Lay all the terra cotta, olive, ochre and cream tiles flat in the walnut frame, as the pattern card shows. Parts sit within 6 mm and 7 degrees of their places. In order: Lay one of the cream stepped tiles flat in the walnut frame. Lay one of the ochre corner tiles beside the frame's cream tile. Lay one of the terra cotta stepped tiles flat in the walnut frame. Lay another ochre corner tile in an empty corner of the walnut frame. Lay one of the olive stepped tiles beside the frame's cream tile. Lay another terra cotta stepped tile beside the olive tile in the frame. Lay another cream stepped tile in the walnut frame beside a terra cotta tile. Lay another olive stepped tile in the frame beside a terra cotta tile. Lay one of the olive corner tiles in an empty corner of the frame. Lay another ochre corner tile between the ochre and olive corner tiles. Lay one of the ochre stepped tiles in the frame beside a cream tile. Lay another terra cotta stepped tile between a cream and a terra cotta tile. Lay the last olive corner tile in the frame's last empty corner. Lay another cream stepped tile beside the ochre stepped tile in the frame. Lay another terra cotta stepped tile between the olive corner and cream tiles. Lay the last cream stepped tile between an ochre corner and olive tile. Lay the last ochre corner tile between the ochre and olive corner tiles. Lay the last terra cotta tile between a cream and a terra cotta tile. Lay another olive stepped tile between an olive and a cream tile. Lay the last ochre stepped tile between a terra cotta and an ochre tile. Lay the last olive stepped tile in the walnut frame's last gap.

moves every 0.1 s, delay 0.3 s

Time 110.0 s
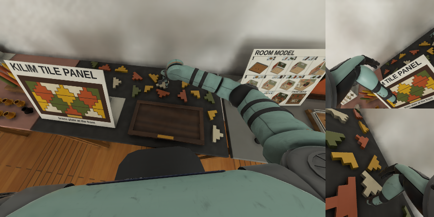C562 R502632368500600500463500593064t512501605i518578606m503578605e575582307 L401528313500600500509500400080t513510603i518411604m503410605e373514229 E495556

R500512499t501503500i500498500m500497500
R501507499t501508500i500493500m500492500
R501502499t500512500i500489500m500488500
R501500499t500512500i500489500m500488500
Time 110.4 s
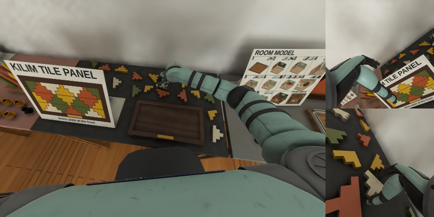C562 R501636368499600500463500593064t512501605i518578606m503578605e573584306 L401528313500600500509500400080t513510603i518411604m503410605e373515229 E495556

R501500499t500499500i500489500m500488500
R501499499t500506500i500498500m500499500
R501498499t501520498i500492499m500496499
R501493499t502536492i500486497m500495497
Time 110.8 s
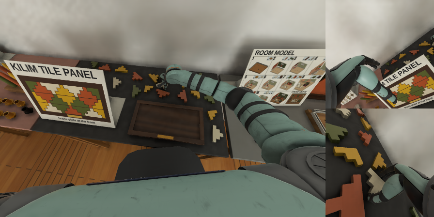C562 R501639368499600500463500593050t513508605i518570606m503570606e572585306 L401528313500600500509500400080t513510603i518411604m503410605e373514229 E495556

R501487498500499500500t503535491i499482496m500491497e503492504
R503479493500495500500t503534491i499478496m500486497
R506474487500489500500i499477495m500485497
R509477478500480500500
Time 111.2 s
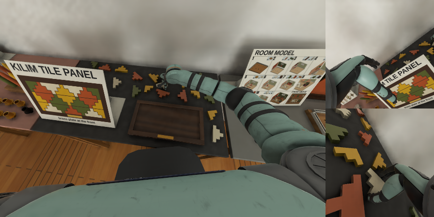C562 R501638368499600500463500593048t513509605i518569606m503570606e573585306 L401528313500600500509500400080t513510603i518411604m503410605e373514229 E495556

R512484471500473500500
R515491465499467500500
R516496461499464500500
R516498460499463500500
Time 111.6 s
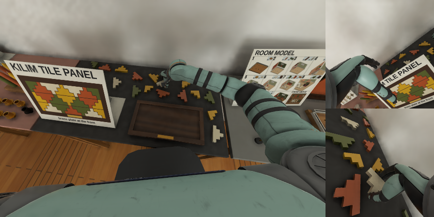C562 R503629363500600500447500585047t513510605i517569605m503570605e581580307 L401528313500600500509500400080t513510603i518411604m503410605e373515229 E495556

R516499460499462500500
R515499459499462501500
R515498459498463501500
R516498460499463500500t501533491i500478496
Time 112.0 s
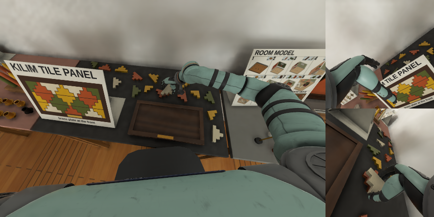C562 R509627347500600500412500548047t514510605i517569605m503569605e594575303 L401528313500600500509500400080t513510603i518411604m503410605e373515229 E495556

R516499460499462500500
R515499459499462500500
R515498459499463500500
R515498460499463499500
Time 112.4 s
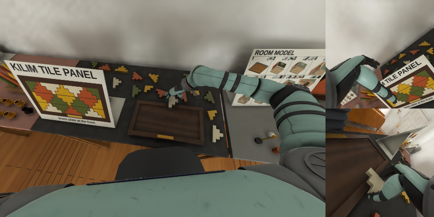C562 R516627330500600501400500494047t514510605i517569605m503569605e602572299 L401528313500600500509500400080t513510603i518411604m503410605e373514229 E495556

R515499460499462499500
R515499459499462500500
R515499460499463500500
R515501463499465499500
